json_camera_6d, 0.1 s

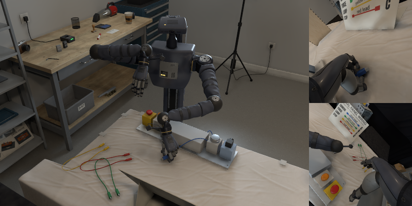R -63 -77 1565, 0 83 55, -27 53 -80, 96, tips 15 -12 123, 21 106 124, 4 106 125, -13 107 122, -28 104 102. L 64 305 1496, -12 87 49, -48 -48 73, 16, tips 17 -25 106, 18 -69 108, 6 -43 74, -10 -40 67, -21 -39 60. Base. Camera 1081, 0 -83 -55
{"right": {"position": [-0.063, -0.077, 1.565], "rotation": [0.962, 0.150, -0.227, -0.273, 0.531, -0.803], "gripper": 0.096, "thumb": [0.015, -0.012, 0.123], "index": [0.021, 0.106, 0.124], "middle": [0.004, 0.106, 0.125], "ring": [-0.013, 0.107, 0.122], "little": [-0.028, 0.104, 0.102]}, "left": {"position": [0.064, 0.305, 1.496], "rotation": [-0.869, 0.146, -0.472, -0.479, -0.480, 0.735], "gripper": 0.016, "thumb": [0.017, -0.025, 0.106], "index": [0.018, -0.069, 0.108], "middle": [0.006, -0.043, 0.074], "ring": [-0.010, -0.040, 0.067], "little": [-0.021, -0.039, 0.060]}, "base": [0.000, 0.000, 0.000]}

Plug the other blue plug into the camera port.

{"right": {"position": [-0.063, -0.077, 1.565], "rotation": [0.962, 0.150, -0.228, -0.273, 0.531, -0.802], "gripper": 0.096, "thumb": [0.015, -0.012, 0.123], "index": [0.021, 0.106, 0.124], "middle": [0.004, 0.106, 0.125], "ring": [-0.013, 0.107, 0.122], "little": [-0.028, 0.104, 0.102]}, "left": {"position": [0.064, 0.308, 1.498], "rotation": [-0.869, 0.144, -0.472, -0.479, -0.480, 0.735], "gripper": 0.016, "thumb": [0.017, -0.025, 0.107], "index": [0.018, -0.069, 0.108], "middle": [0.006, -0.043, 0.074], "ring": [-0.010, -0.041, 0.066], "little": [-0.021, -0.039, 0.060]}, "base": [0.000, 0.000, 0.000]}
